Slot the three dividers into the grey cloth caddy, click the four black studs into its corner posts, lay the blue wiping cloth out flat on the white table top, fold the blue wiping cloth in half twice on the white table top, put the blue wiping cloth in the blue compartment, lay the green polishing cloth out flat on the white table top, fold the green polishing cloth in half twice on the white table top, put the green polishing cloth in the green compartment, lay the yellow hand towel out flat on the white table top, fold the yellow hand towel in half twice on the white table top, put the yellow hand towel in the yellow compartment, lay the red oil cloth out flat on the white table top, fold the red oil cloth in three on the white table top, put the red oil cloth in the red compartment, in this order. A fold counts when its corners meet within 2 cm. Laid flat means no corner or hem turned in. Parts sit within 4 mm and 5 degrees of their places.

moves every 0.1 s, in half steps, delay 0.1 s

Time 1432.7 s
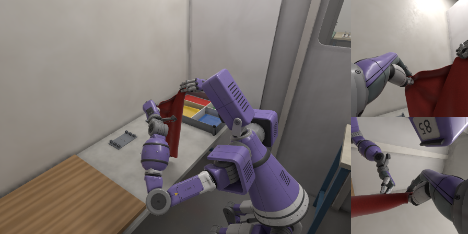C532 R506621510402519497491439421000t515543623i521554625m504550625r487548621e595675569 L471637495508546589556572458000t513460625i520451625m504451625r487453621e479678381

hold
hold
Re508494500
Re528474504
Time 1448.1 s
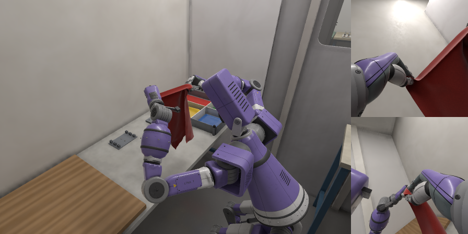C532 R516614498452516413428437528000t515543623i521554625m504550625r487548621e618646566 L469619491478554581526584451000t513459625i520451625m504450626r487453621e477666387

hold
hold
hold
hold
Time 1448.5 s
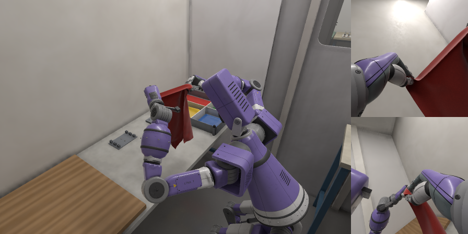C532 R516614498452516413428437528000t515543623i521554625m504550625r487548621e618646566 L469619491478554581526584451000t513459625i520451625m504450626r487453621e477666387

hold
R498510500513504505500 L498504500
R495520503527508510500 L496508501498500502500
R493522504533510511500 L494510501499500504500
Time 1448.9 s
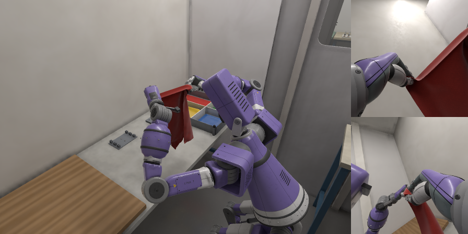C532 R515616498450521416430433525000t515543623i521554625m504550625r487548621e618646566 L469620491478554581526584451000t513459625i520451625m504450626r487453621e477666387

R491520504533510511500 L494508501499498504500
R491520504534510513500 L494508499
R491518506533510511500 L494510499498500502500
R492518508533512511500 L494510501499500504500
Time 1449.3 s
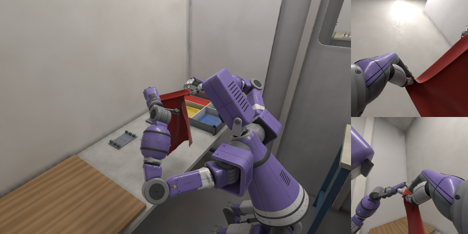C532 R513621499442536427438423512000t515543623i521554625m504550625r487548621e618645565 L467622491476554580524584451000t513459625i520451625m504450626r487453621e477667386

R492518512531512511500 L494510501499498504500
R492516512531510511500 L494510501
R490516512529508510500 L496508501498500502500
R490516510528510508500e502494498 L496510501499500504500
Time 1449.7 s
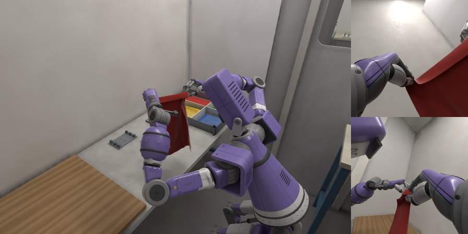C532 R511625502433546442445416498000t515543623i521554625m504550625r487548621e621641563 L466624491474554580522584450000t513459625i520451625m504450626r487453621e477668385

R490514512531512510500e497504503 L496510499499500504500
R489510517533512511500 L496510499
R488510521531512511500e493512506 L496510501498498502500
R489510517527510510500 L496510501499498504500
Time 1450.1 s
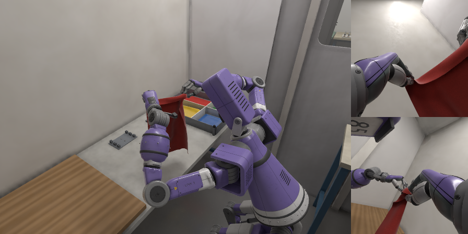C532 R508628506425552459451415482000t515543623i521554625m504550625r487548621e620641564 L465626491472554579520584450000t513459625i520451625m504450626r487453621e478669384

R493508514522508507500e495514505 L496508501
R496504509513504503500
R499502504504502501500
L500498500
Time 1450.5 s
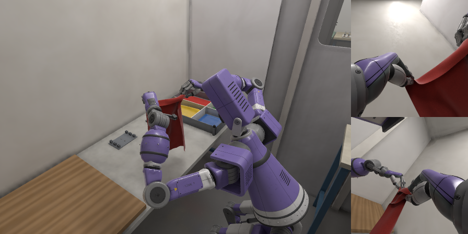C532 R507630509421553470453416473000t515543623i521554625m504550625r487548621e619643565 L464627491471554579519584450000t513459625i520451625m504450626r487453621e478670383

hold
hold
hold
hold
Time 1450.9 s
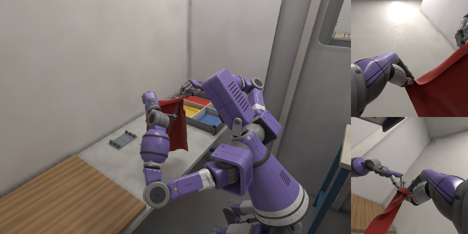C532 R507630509421553470453416474000t515543623i521554625m504550625r487548621e619644565 L464627491471554579519584450000t513459625i520451625m504450626r487453621e478670383

hold
hold
hold
hold
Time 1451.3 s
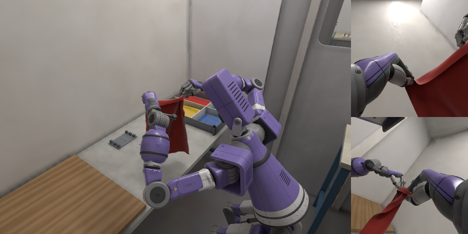C532 R507630509421553470453416474000t515543623i521554625m504550625r487548621e619644565 L464627491471554579519584450000t513459625i520451625m504450626r487453621e478670383

hold
hold
hold
hold
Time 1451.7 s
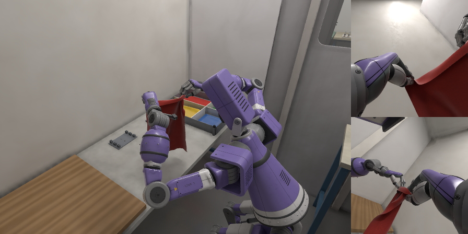C532 R507630509421553470453416474000t515543623i521554625m504550625r487548621e619644565 L464627491471554579519584450000t513459625i520451625m504450626r487453621e478670383

hold
hold
hold
hold
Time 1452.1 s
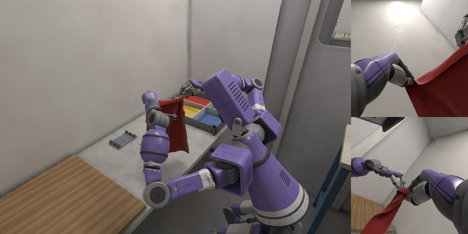C532 R507630509421553470453416474000t515543623i521554625m504550625r487548621e619644565 L464627491471554579519584450000t513459625i520451625m504450626r487453621e478670383

hold
hold
hold
hold
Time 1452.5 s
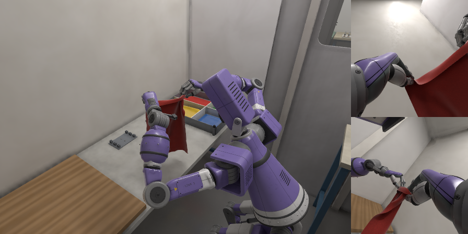C532 R507630509421553470453416474000t515543623i521554625m504550625r487548621e619644565 L464627491471554579519584450000t513459625i520451625m504450626r487453621e478670383

hold
hold
hold
hold
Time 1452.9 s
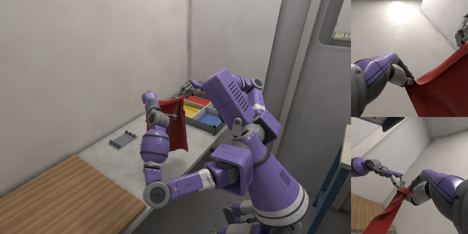C532 R507630509421553470453416474000t515543623i521554625m504550625r487548621e619644565 L464627491471554579519584450000t513459625i520451625m504450626r487453621e478670383

hold
hold
hold
hold
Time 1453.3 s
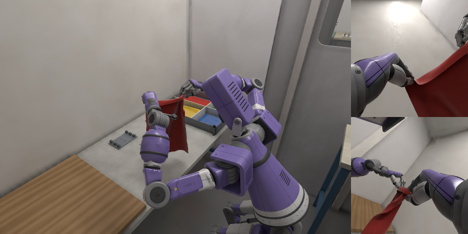C532 R507630509421553470453416474000t515543623i521554625m504550625r487548621e619644565 L464627491471554579519584450000t513459625i520451625m504450626r487453621e478670383

hold
hold
hold
hold
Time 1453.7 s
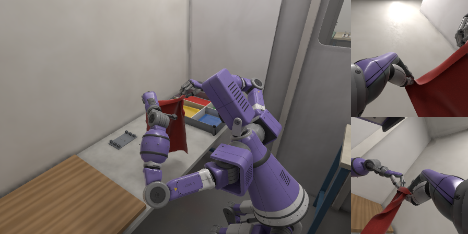C532 R507630509421553470453416474000t515543623i521554625m504550625r487548621e619644565 L464627491471554579519584450000t513459625i520451625m504450626r487453621e478670383

hold
hold
hold
hold
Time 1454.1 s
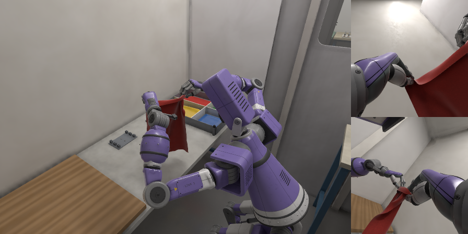C532 R507630509421553470453416474000t515543623i521554625m504550625r487548621e619644565 L464627491471554579519584450000t513459625i520451625m504450626r487453621e478670383

hold
hold
hold
hold
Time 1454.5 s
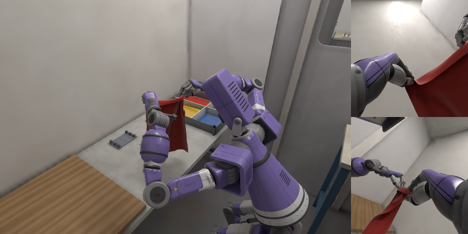C532 R507630509421553470453416474000t515543623i521554625m504550625r487548621e619644565 L464627491471554579519584450000t513459625i520451625m504450626r487453621e478670383

hold
hold
hold
hold
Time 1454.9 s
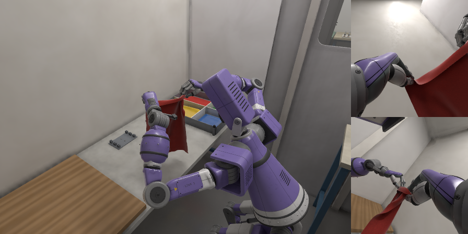C532 R507630509421553470453416474000t515543623i521554625m504550625r487548621e619644565 L464627491471554579519584450000t513459625i520451625m504450626r487453621e478670383

hold
hold
hold
hold
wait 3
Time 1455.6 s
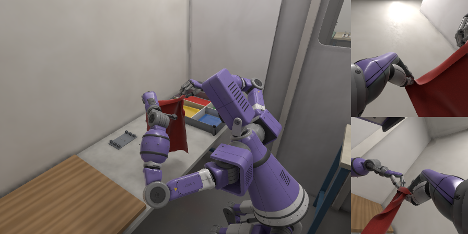C532 R507630509421553470453416474000t515543623i521554625m504550625r487548621e619644565 L464627491471554579519584450000t513459625i520451625m504450626r487453621e478670383

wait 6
B497501500
B487505500
B473510500
B461514500
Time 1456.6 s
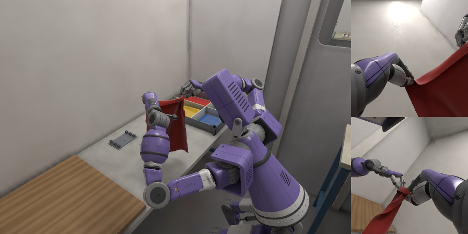C532 R507630509421553470453416474000t515543623i521554625m504550625r487548621e620644563 L465628491471554579519584449000t513459625i520451625m504450626r487453621e479670381

L506496490 B458515500
B464513500
B479507500
hold
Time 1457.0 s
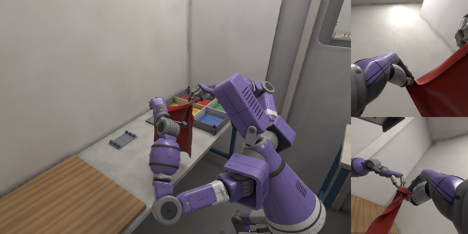C532 R519629492421553470454416473000t515543623i521554625m504550625r487548621e630644548 L476627474471554579519584450000t513459625i520451625m504450626r487453621e489670367

hold
hold
hold
hold
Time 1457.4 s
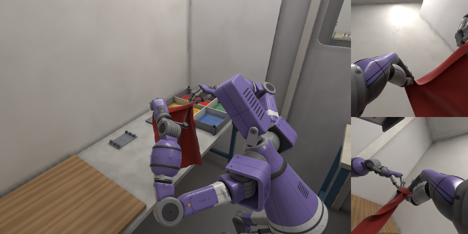C532 R518630492421553470453416474000t515543623i521554625m504550625r487548621e631644547 L476628475471554579519584449000t513459625i520451625m504450626r487453621e490670366

hold
hold
hold
hold
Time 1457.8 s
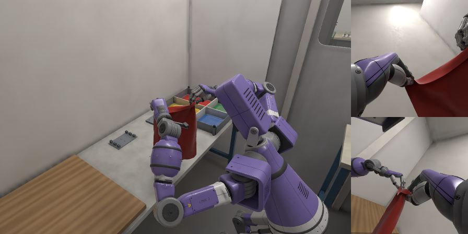C532 R519630492421553470453416474000t515543623i521554625m504550625r487548621e631644547 L476628474471554579519584449000t513459625i520451625m504450626r487453621e490670366

hold
hold
hold
hold
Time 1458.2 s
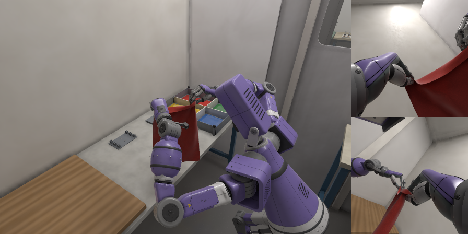C532 R519630492421553470453416474000t515543623i521554625m504550625r487548621e631644547 L476627474471554579519584450000t513459625i520451625m504450626r487453621e490670366

hold
hold
hold
hold
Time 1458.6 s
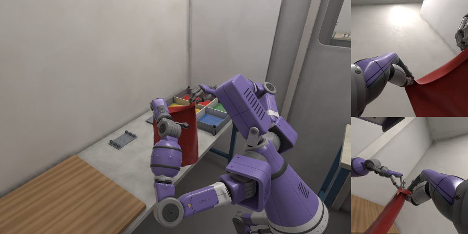C532 R519630492421553470453416474000t515543623i521554625m504550625r487548621e631644547 L476627474471554579519584450000t513459625i520451625m504450626r487453621e490670366

hold
hold
hold
hold
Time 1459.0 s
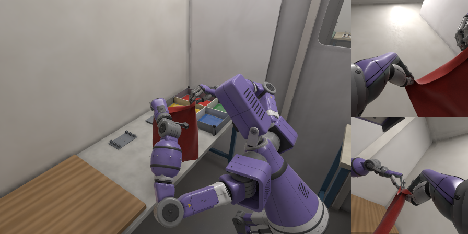C532 R519630492421553470453416474000t515543623i521554625m504550625r487548621e631644547 L476627474471554579519584450000t513459625i520451625m504450626r487453621e490670366

hold
hold
hold
hold
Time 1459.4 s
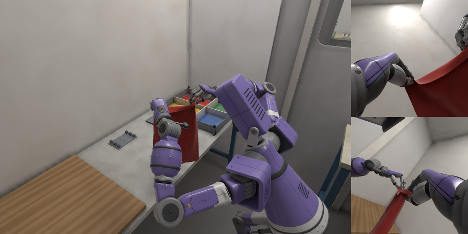C532 R519630492421553470453416474000t515543623i521554625m504550625r487548621e631644547 L476627474471554579519584450000t513459625i520451625m504450626r487453621e490670366

hold
hold
hold
hold
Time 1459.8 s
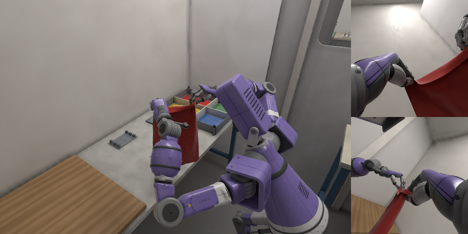C532 R519630492421553470453416474000t515543623i521554625m504550625r487548621e631644547 L476627474471554579519584450000t513459625i520451625m504450626r487453621e490670366

hold
hold
hold
hold
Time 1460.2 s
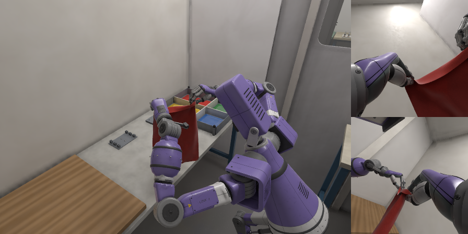C532 R519630492421553470453416474000t515543623i521554625m504550625r487548621e631644547 L476627474471554579519584450000t513459625i520451625m504450626r487453621e490670366

hold
hold
hold
hold
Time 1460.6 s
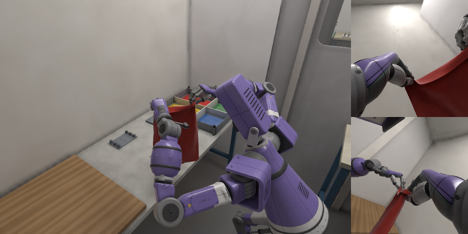C532 R519630492421553470453416474000t515543623i521554625m504550625r487548621e631644547 L476627474471554579519584450000t513459625i520451625m504450626r487453621e490670366

hold
hold
hold
hold
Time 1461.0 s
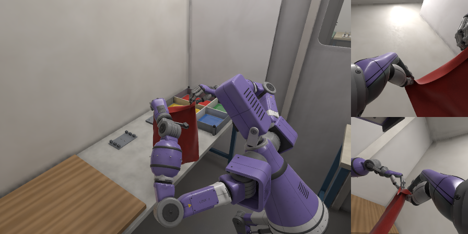C532 R519630492421553470453416474000t515543623i521554625m504550625r487548621e631644547 L476627474471554579519584450000t513459625i520451625m504450626r487453621e490670366

hold
hold
hold
hold
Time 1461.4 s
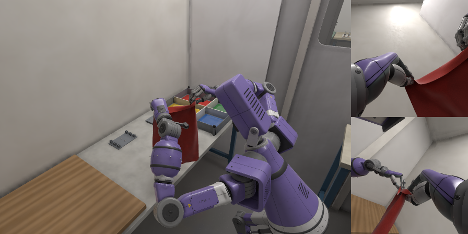C532 R519630492421553470453416474000t515543623i521554625m504550625r487548621e631644547 L476627474471554579519584450000t513459625i520451625m504450626r487453621e490670366

hold
hold
hold
R492500512500504500500 L497500507500498500500
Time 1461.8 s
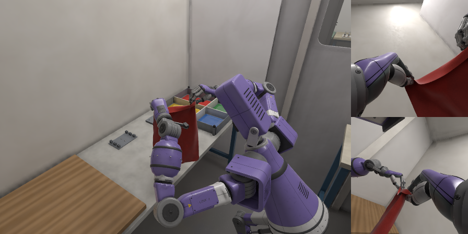C532 R519630492421553470453416474000t515543623i521554625m504550625r487548621e631644547 L476627474471554579519584450000t513459625i520451625m504450626r487453621e490670366

R484500528500510498500e489516507 L495502515500494500500
R475502544497514497500e482526510 L490502527498490500500
R470504558498518498500 L487502534498488498500
R467504565498520498500 L487502536498488498500
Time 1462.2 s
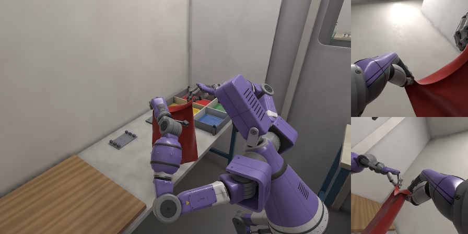C532 R515630499420554476450416478000t515543623i521554625m504550625r487548621e629647548 L474628478467555577522584450000t513459625i520451625m504450626r487453621e488670370

R468502567497522497500 L487504536498486500500
R468500567497522497500 L487504534498486500500
R466500569498522498500 L487504532498486498500
R465498565498520498500 L487504534498488498500
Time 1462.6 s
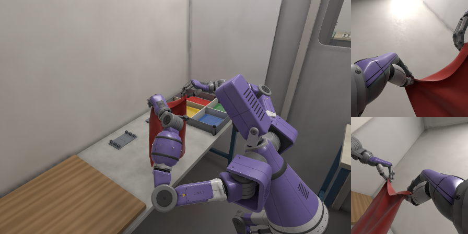C532 R507630514418556488446417488000t515543623i521554625m504550625r487548621e626648549 L471629485460556572527583451000t513459625i520451625m504450626r487453621e486670380

R465498565498520498500 L487504536498488500500
R463498566497522497500 L485502534498486500500
R461498564497522497500 L481502535498486500500
R463500562500522498500e471492498 L477504536500488500500
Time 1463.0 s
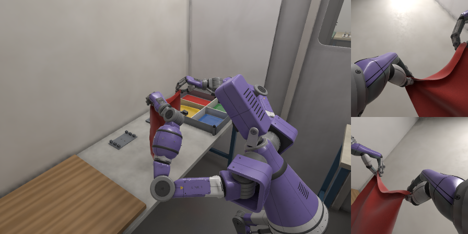C532 R499630529418557499443418499000t515543623i521555625m504550625r487548621e621649550 L468629493454558567533582452000t513459625i520450625m504450626r487453621e484669390

R464502557500522498500i499490496 L474508541500490498500
R464500551500522500500 L469508546
R466504549500522500500 L466506549500496500500e502496536
R464504551500522500500 L462506549500496502500
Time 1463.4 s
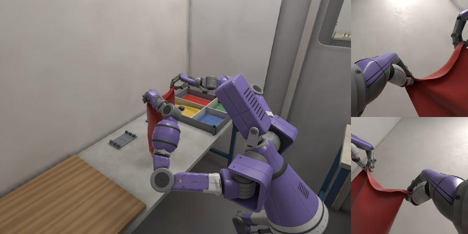C532 R491631542420558512442419509000t515543623i521555625m504549625r487548621e614648549 L461631502450559564536581454000t513459625i520450625m504450626r487453621e484668399

R464504551500522502500 L460504550500496502500
R462508549500522502500 L460504550500496500500
R462508549500522500500 L462500549
R462506551500522500500 L464502549500496502500
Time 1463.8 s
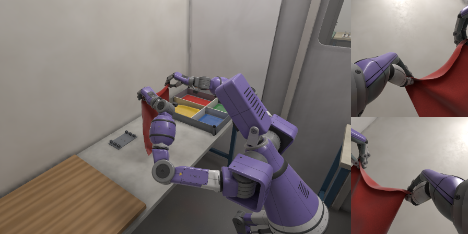C532 R483632553422558524445419518000t515543623i521555625m504549625r487548621e606649549 L452632513449559562537581455000t513459625i520450625m504450626r487453621e485667409

R466504551502522502500 L468504550500496502500
R464506551502522500500 L467506553502496500500
R460504550500522500500 L462506551502496500500
R459506548500522500500e448490477 L462506549500496502500
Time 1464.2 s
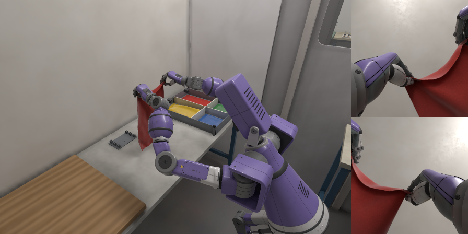C532 R475633565428558537448419527000t516543623i521555625m504549625r487548621e596649546 L445633524447559561539581456000t513459625i520450625m504450626r487453621e488666420

R459506546500522502500 L462504549500496502500e521478549
R461502546502522502500 L464504549
R463502545502522500500 L467500546502496502500
R471504537500518500500 L472506539
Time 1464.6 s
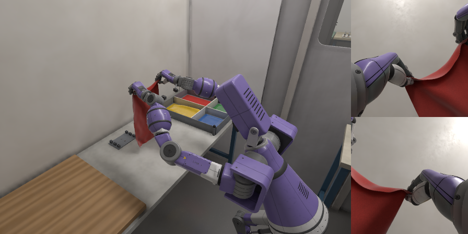C532 R467634576434558548453419534000t516543623i521555625m504549625r487548621e584648541 L436634535445558560539581457000t513459625i520450625m504450626r487453621e492661431

R480502529500514500500 L478504531
R491500516 L487500517
hold
hold
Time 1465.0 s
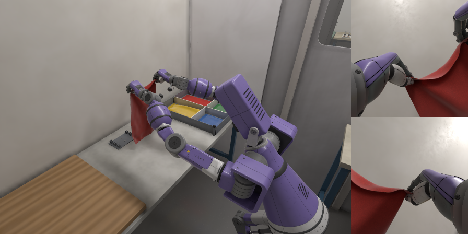C532 R463635581439559553456419538000t516543623i521555625m504549625r487548621e575648535 L432635541444558560539581457000t513459625i520450625m504450626r487453621e498657440

hold
hold
hold
R498500500
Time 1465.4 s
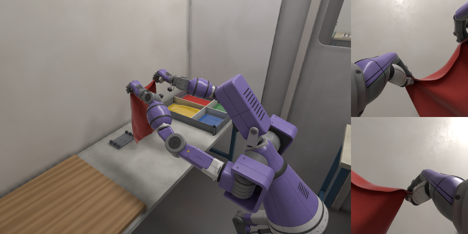C532 R463635581439558553456419538000t516543623i521555625m504549625r487548621e575648535 L432635541444558560539582458000t513459625i520450625m504450626r487453621e498657440

hold
hold
hold
hold
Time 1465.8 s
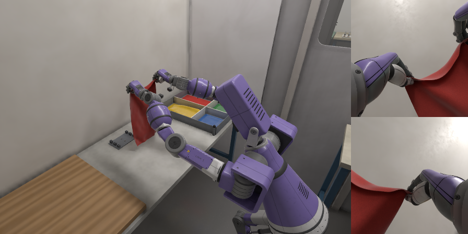C532 R463635581439558553456419538000t516543623i521555625m504549625r487548621e575648535 L432635541444558560539582458000t513459625i520450625m504450626r487453621e498657440

hold
hold
R500500502
hold
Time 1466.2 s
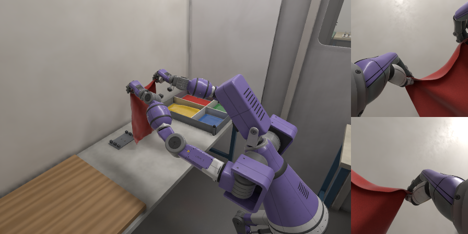C532 R463635581439558553456419538000t516543623i521555625m504549625r487548621e575648535 L432635541444558560539582458000t513459625i520450625m504450626r487453621e498657440

hold
hold
hold
hold
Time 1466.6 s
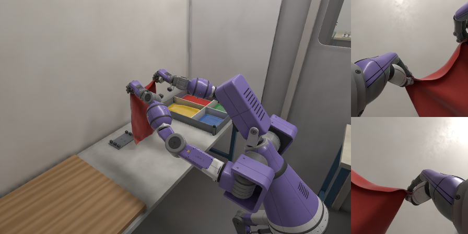C532 R463635581439558553456419538000t516543623i521555625m504549625r487548621e575648535 L432635541444558560539582458000t513459625i520450625m504450626r487453621e498657440

hold
hold
hold
hold
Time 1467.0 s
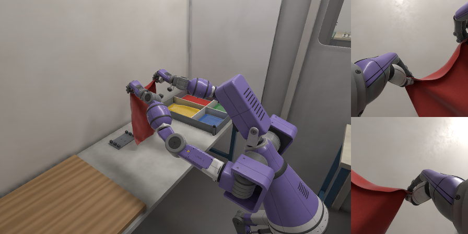C532 R463635581439558553456419538000t516543623i521555625m504549625r487548621e575648535 L432635541444558560539582458000t513459625i520450625m504450626r487453621e498657440

hold
hold
hold
hold
